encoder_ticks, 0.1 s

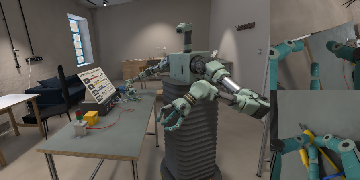R joints 18 71 -36 65 -91 112 -158, 322 -464 14, -11 77 -62, 9 -62 -78, 9, tips 0 -19 146, 9 2 143, -9 2 144. L joints -11 62 22 129 79 -75 -142, 465 421 189, 78 -14 -62, 61 -11 79, 46, tips 0 31 147, 26 -15 146, -27 -15 146. Torso joints 421. Base. Camera 766 1011 546, -28 -92 -27, -95 31 -9
2258,2855,1634,2787,1016,3326,247,9,0,-19,146,9,2,143,-9,2,144,1922,2751,2300,3511,2951,1192,433,46,0,31,147,26,-15,146,-27,-15,146,421,0,0,2048

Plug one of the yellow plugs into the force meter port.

2259,2855,1634,2786,1016,3327,247,0,0,-19,147,0,1,139,0,1,140,1922,2751,2300,3511,2950,1193,433,46,0,31,147,26,-15,146,-27,-15,146,421,0,0,2048
